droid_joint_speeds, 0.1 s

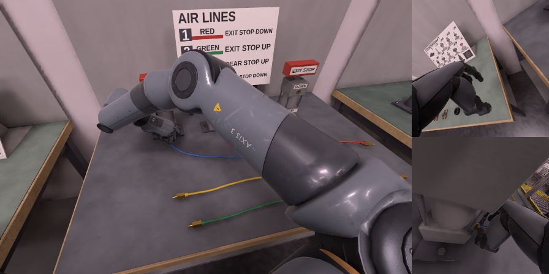R joints 108 16 -131 58 126 -91 172, 642 -155 21, 15 -12 -98, -57 -82 1, 0, tips 17 35 107, 25 55 109, 6 45 64, -14 43 56. L joints 43 141 -48 144 97 -32 38, 439 373 163, 0 0 -100, -100 -1 0, 38, tips 17 -9 123, 27 -84 125, 6 -44 75, -13 -40 67. Torso joints 583. Base. Head -28 42. Camera 124 -40 494, 66 -35 -67, -47 -88 0

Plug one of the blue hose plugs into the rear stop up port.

[-0.01, 0.00, 0.00, -0.01, 0.00, 0.00, 0.00, 1.00, -0.013, -0.054, 0.018, 0.010, 0.063, 0.035, 0.000, 0.000, 0.000, 0.000, 0.000, 0.000, 0.00, -0.01, 0.01, 0.00, -0.01, 0.00, 0.01, 0.60, 0.000, 0.000, 0.000, 0.000, 0.000, 0.000, 0.000, 0.000, 0.000, 0.000, 0.000, 0.000, 0.000, 0.000, 0.000, 0.00, 0.00, 0.00]
